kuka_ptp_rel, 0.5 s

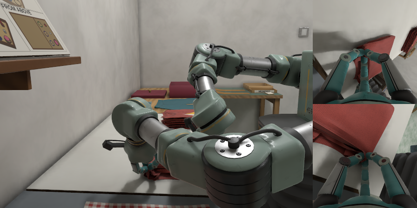R joints 101 -14 -114 88 -123 129 47, 405 9 35, 7 -62 -79, -100 -7 -3, 3, tips 0 -9 149, 8 6 149, -7 5 149. L joints 73 27 -71 81 -104 81 -34, 566 11 39, -1 -63 -78, 53 -66 53, 0, tips 0 6 148, 7 -5 148, -7 -7 148. Torso joints 237. Base. Camera 441 736 368, 12 -97 -20, -99 -12 -2

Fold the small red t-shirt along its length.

R: PTP_REL {A1 0.12, A2 -1.44, A3 -1.81, A4 -0.56, A5 -0.56, A6 0.40, A7 -0.28}
R: GRIP(34.0)
L: PTP_REL {A1 -2.54, A2 0.63, A3 1.93, A4 -0.39, A5 2.86, A6 -1.18, A7 -2.68}
L: GRIP(31.9)
